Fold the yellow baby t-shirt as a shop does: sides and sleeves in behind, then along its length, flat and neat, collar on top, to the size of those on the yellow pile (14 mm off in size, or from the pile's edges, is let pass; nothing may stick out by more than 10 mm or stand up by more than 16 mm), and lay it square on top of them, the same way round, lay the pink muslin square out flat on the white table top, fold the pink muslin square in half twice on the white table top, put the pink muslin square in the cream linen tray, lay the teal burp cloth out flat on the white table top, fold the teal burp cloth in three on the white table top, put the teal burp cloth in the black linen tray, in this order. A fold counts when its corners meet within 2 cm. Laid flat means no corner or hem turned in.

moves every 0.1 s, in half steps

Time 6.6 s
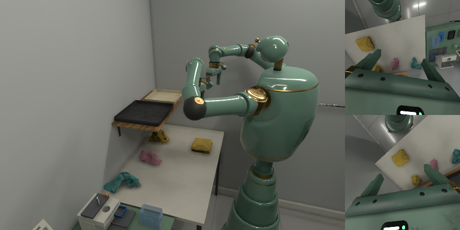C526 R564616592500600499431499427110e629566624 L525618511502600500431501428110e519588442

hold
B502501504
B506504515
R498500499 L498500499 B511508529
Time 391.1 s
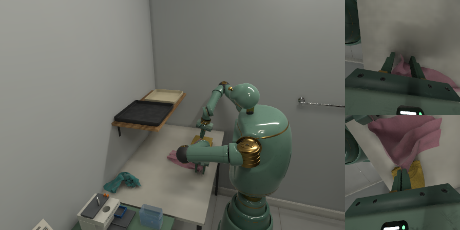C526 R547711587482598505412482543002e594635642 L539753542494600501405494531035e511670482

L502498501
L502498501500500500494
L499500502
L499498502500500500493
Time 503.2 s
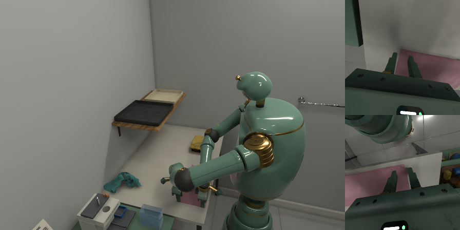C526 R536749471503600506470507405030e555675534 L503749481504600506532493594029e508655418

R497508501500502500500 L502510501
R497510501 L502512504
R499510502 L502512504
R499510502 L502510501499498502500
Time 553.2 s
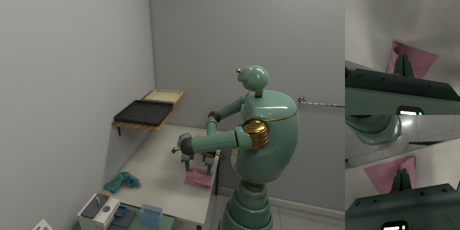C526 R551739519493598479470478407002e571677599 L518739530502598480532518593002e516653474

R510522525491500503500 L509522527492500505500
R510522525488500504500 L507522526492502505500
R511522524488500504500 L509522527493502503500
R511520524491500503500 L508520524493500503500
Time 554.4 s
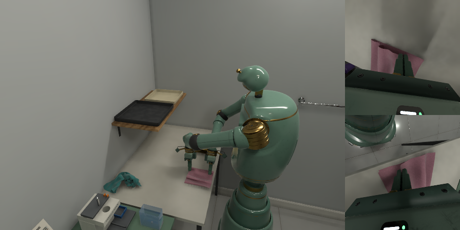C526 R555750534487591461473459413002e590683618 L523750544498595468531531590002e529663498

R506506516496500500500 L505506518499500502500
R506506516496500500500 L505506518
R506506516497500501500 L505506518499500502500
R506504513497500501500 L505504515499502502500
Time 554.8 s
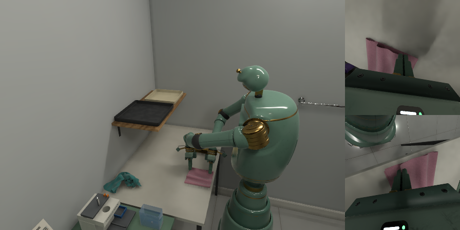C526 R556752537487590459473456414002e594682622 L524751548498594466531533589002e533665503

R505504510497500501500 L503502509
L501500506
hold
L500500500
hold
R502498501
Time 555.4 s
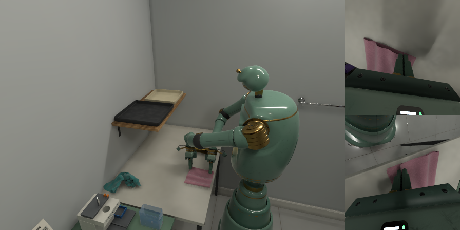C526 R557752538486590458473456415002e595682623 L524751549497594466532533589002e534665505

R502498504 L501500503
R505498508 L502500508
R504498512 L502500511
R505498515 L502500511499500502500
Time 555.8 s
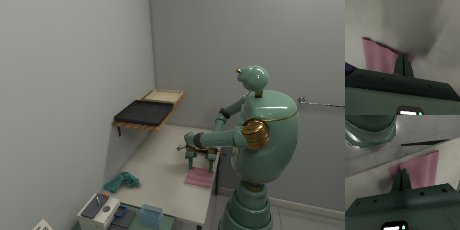C526 R557752539486590458473456415002e596682624 L525752550497594466532533589002e536666506

R502498511 L502500508
R503498507 L501500506
R502498504 L499500502500500500500
hold
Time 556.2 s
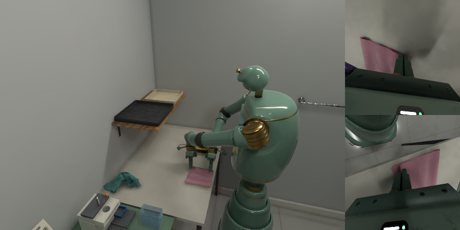C526 R557752542486590458473456415002e597681626 L525752552497594466532533589002e538666508

hold
hold
hold
R502498501500500500505 L501498503500500500515
R503496502501500498509 L503498507500500500509
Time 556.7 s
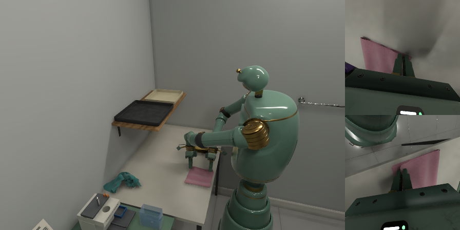C526 R558751542487590458473456415011e597681626 L525752552497594466532533589016e538666508

R504496505 L505498508
R503496507502500501507 L505498508500500500506
R502496508502500501500 L505498508
R502496508503500499507 L503498509500500500507
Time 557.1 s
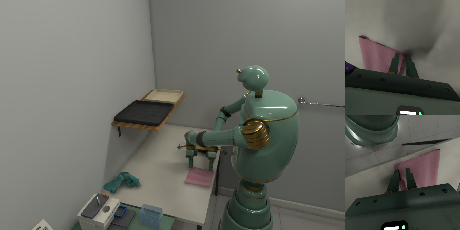C526 R558751543487590459473457414025e597680627 L526751554497594466532533589025e540666510

R502496508 L503496509
R503496507503500499507 L503496507503500499507
R503496507503500499500 L501496506
R502496504503500499500 L502496504
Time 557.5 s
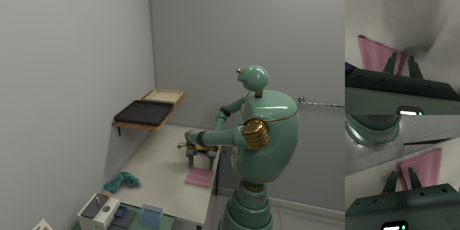C526 R559750545487591460472458413032e598679628 L526751555498594467532532589032e540666511

R502496504504500498500 L504496505503500499500
R502496504506500499500 L502496504506500499500e487490494
R502490504507500497500 L501490503507500497500
R502482504509500497505 L502482501507500497505
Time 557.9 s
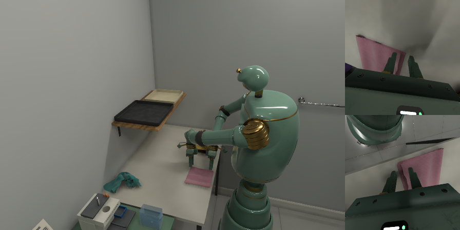C526 R559748546489593464472463412032e596678627 L527749556499595470532528590033e538664510

R503472507512500496500 L502472501508498498500
R503466507515500495500 L503464502509500497497
R503464507515500495497 L502460504509500497500
R501464506515500495500 L501460506509498497500
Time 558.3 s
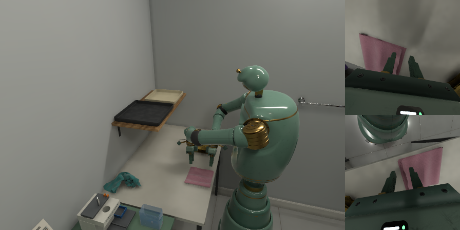C526 R559741547492596474470473408034e591675627 L527742557501597477532522592034e531660504

R501466506512500496500 L501468503507498497500
R501474506509500497500 L502474501504500498500
R502486504507498497500 L502486501
L502494501
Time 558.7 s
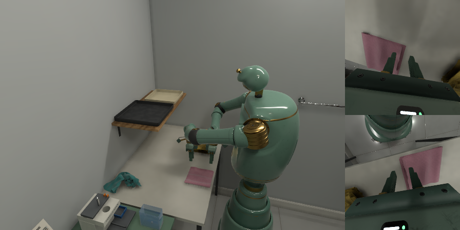C526 R560737548494598480471479407034e587671626 L527737557502598480532519593034e528656502

hold
hold
R498504492503502499492 L500506493504500500492
R496512483508502498485 L497512486507500500485
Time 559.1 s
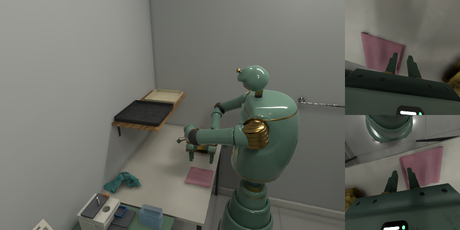C526 R559738548494598482470481407019e586671625 L527738557502598481532517593019e527657501

R495518475511500498500 L497516479510500499500
R493520474512500496492 L498518477513500499492
R495520475512500496500 L500520478513500499500
R495520478512500496496 L500520478512500500496e485506464
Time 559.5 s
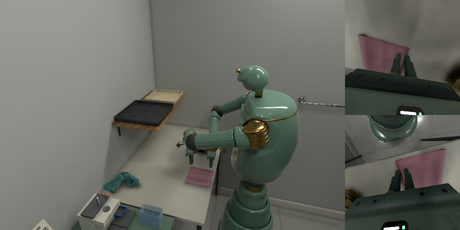C526 R558742542497600491469490405005e579674617 L526742552503599490532509594004e524659492

R496520483511500498500 L499520483510500499500
R499520487509500497500 L499520490508500498500
R502520494507500497500 L500520496508500498500
R502518501506500499500 L500518500507500500500
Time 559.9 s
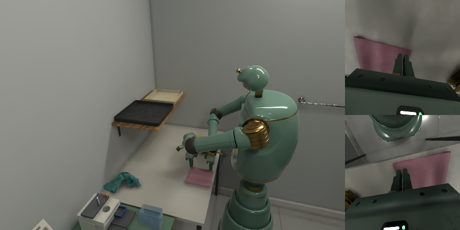C526 R558747540500600497469497405005e576675610 L526747550503600496532503595004e522661487

R502516504506500499500 L502516501
R502516501 L501516503503500499500
R502514504 L502514504
R503512507 L501512506
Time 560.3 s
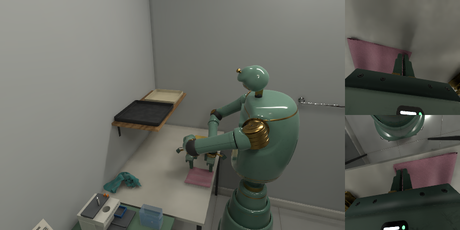C526 R558750541500600499469499405005e576677609 L526750551504600498532501595004e523664487

R502512508 L503512507
R503510507 L503510509
R505508508 L503508509
R503506507 L503506507
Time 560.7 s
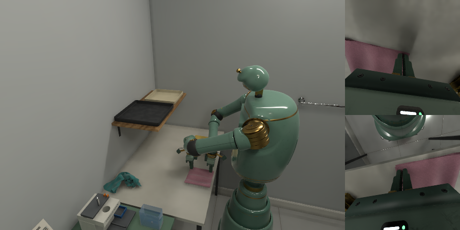C526 R558752542500600499469499405005e578678610 L527752552504600498532501595004e525665489

R502504504 L502502504
L502500501
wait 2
R500500500
R500502500 L500504500
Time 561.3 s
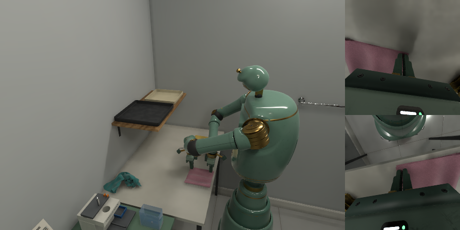C526 R559753543500600499469499405005e578678610 L527753553503600498532501595004e525666490

R500504500 L500506500
R500506500 L501506498
R500506500 L503504499500500500497
R501506498500500500497 L503506499
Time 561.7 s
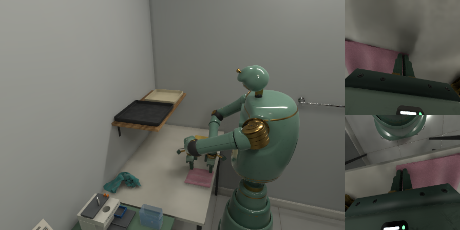C526 R558754543500600499469499405005e579679610 L527754553503600498532501595004e526666490

R501506498 L501506498500500500507
R502506501500500500507 L501506498
hold
R502504501
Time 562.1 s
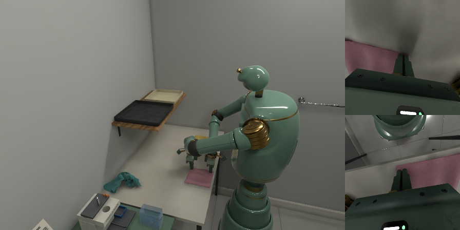C526 R558754543500600499469499405003e579679610 L527754553503600498532501595003e526667490

hold
L501504498
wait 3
R501506498 L500506500
hold
L501506498
hold
hold
R501498498 L501498498
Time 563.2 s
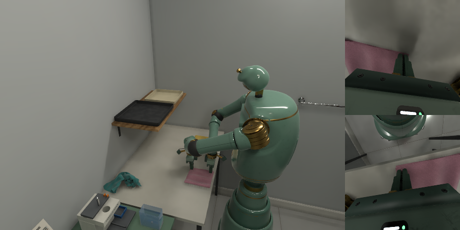C526 R558754543500600499469499405003e579679610 L527754553503600498532501595003e526667490

R501492498501502498500 L502492497
R499484497 L500484496
R499478497 L500478496
R499476497 L500476496
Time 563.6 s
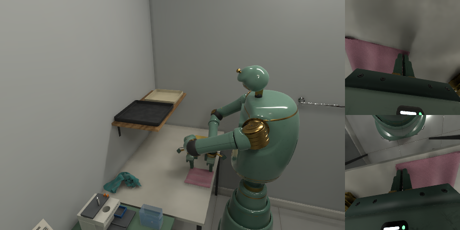C526 R558750543500600499468499405004e577677610 L527750552503600498532501595004e524665488

R499476494500500500506 L500476493500498500506
R495474485 L495476485
R493472474501500498511 L493474474500500500506
R489472462 L488472464
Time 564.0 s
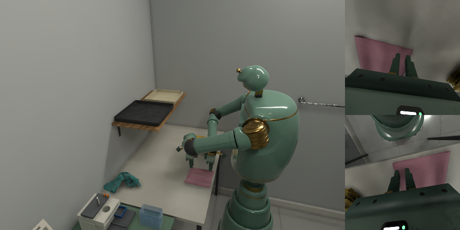C526 R557745540501600499469500405015e574675608 L526746549503600498532501595015e521661484

R484474454500500500505 L484474454500500500505
R483480449 L483480449
R485486450500500500504 L485486450498500499504
R485492450 L485492450
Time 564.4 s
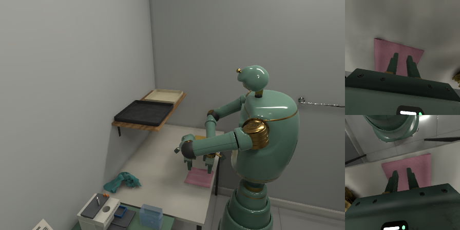C526 R553741528501600500468500405024e569673599 L522741538503600498532501595024e517658474

R485498452500500500504 L484498451499500497504
R484500451 L485500450
R483502449502500501504 L485502450501500498504
R485502450 L484502451501500498500
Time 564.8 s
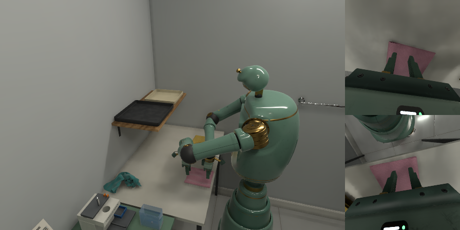C526 R550741519501600501468501405032e565674587 L519741528504600499532500595032e516657463

R486502455500500500504 L486502455501500498504
R488500464500500500500 L490500465
R491500473 L493500474
R495500485 L497500486499500497500
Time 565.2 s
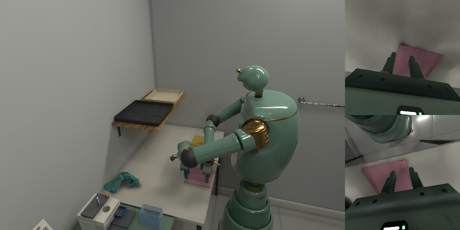C526 R547742510501600501468502405036e564674579 L517742520505600499532499595036e515656456

L499500494
hold
hold
hold
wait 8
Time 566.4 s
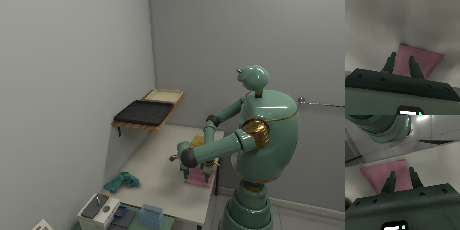C526 R547742510501600501468501405036e564674578 L516742520506600499532499595036e515656455

hold
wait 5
R500508500503500499496 L500508500502500501496
R498518499 L500518500
R498524496503498499500 L501524498
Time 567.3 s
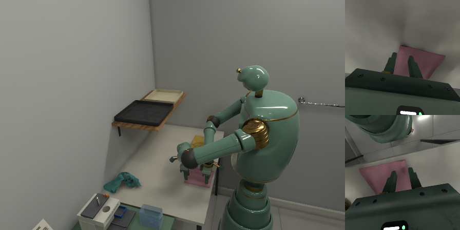C526 R547744510501600502469503405032e565674577 L516744520506600500532498595032e516658455

R499526494 L500526500503502499500
R499526497 L500524500e503510502
R499524497502500501500 L501522498
R501518498 L498518499
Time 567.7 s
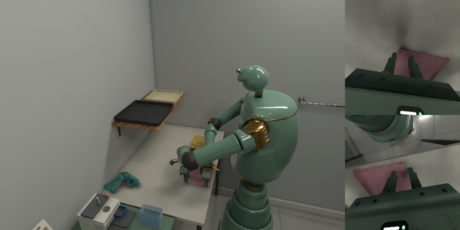C526 R547749509502600504469504405032e566677574 L516749520506600501532497595032e517660456

R501514498 L501516498
R500512500 L500512500
R500512500 L500512500
R502510501 L500510500
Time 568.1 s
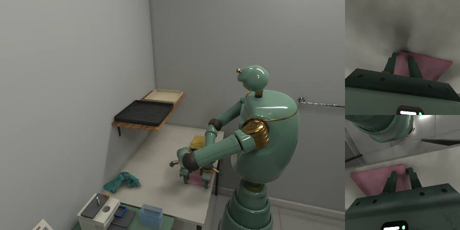C526 R547752509501600504469504405032e567678573 L516752520506600501532497595032e518662456

R502506501 L501508498
hold
R500500500
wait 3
R500502500 L502502501
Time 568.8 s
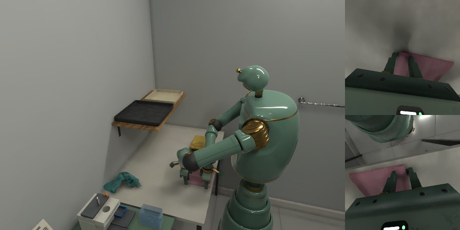C526 R547753509501600504469504405032e568679573 L516753519506600501532497595032e518663456

R500504500 L502504501
R502506501 L502504501
R502506501 L502504501
R502506501 L502506501
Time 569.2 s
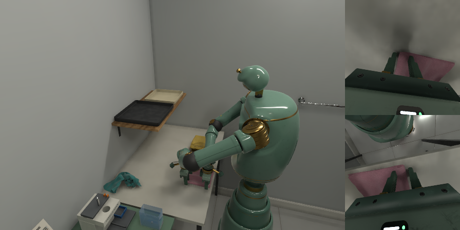C526 R547754509501600504469504405032e568679573 L516754520506600501532497595031e518663457

hold
L501506498
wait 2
L503506499500500500500
hold
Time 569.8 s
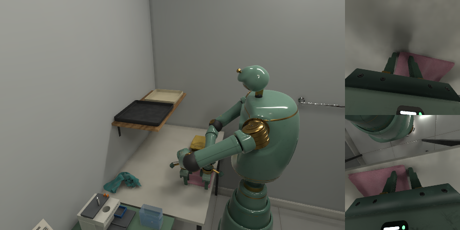C526 R547754509501600504469504405032e568679573 L516754520506600502532496595031e518663457

hold
hold
R502504501500500500495 L500504500500500500495
R501504503 L502504501498498499500
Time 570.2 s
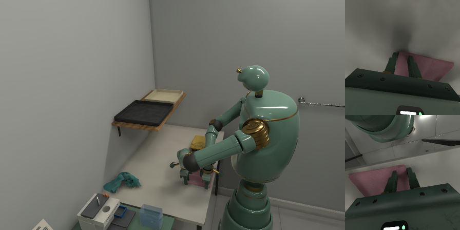C526 R547754509501600504469505405027e568679573 L516754520506600502532496595027e518663456

R502504504498500499495 L502506504498498499493
R503504507 L502504504
R503504507500500500492 L504504505501500498492
R502504508503500499500 L504506505503500499500
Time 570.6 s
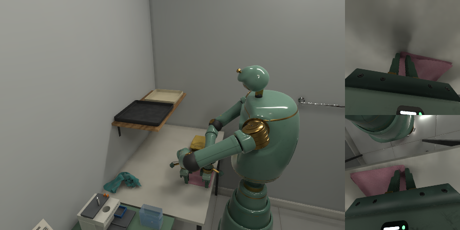C526 R547754510502600504470504405015e568679574 L516754521507600502531496595015e518664457

R503506507503500499495 L504506505503500499495
R503504507503500499500 L503504507
R503504509503500499497 L503504507503500499496
L503504507
